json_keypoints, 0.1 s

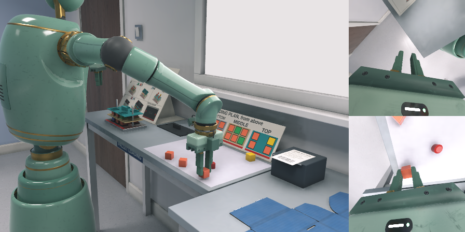R 319 -650 29, 0 1 -100, 100 8 0, 24. L 403 400 156, 1 0 -100, -77 -64 -1, 20. Base. Camera -283 -1366 441, 55 80 -25, 83 -56 0
{"right": {"points": [318.8, -651.4, 148.6, 297.0, -651.4, 28.6, 340.9, -647.9, 28.7]}, "left": {"points": [401.4, 400.5, 275.9, 387.3, 387.3, 155.8, 418.0, 413.1, 156.0]}, "base": [0.0, 0.0, 0.000]}

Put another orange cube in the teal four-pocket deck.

{"right": {"points": [318.9, -647.8, 186.2, 301.3, -647.6, 66.1, 337.3, -644.7, 66.3]}, "left": {"points": [401.2, 400.8, 276.0, 387.1, 387.6, 155.9, 417.9, 413.5, 156.1]}, "base": [0.1, 0.1, 0.000]}
